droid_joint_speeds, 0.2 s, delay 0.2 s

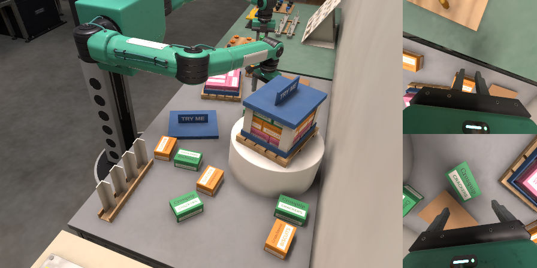R joints 92 7 -99 71 -85 82 4, 655 46 78, 0 1 -100, -86 51 1, 103. L joints 97 69 -97 105 92 -90 -43, 544 423 127, -1 1 -100, 98 20 -1, 26. Torso joints 587. Base. Camera 812 -1029 778, -29 70 -66, 92 38 0

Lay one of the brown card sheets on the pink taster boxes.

[-0.13, -0.02, 0.02, -0.62, 0.00, -0.03, -1.39, 0.06, -0.16, -0.62, 0.01, -0.45, -0.05, 0.15, 0.02, 0.77, 0.025, 0.000, 0.000, 0.00]
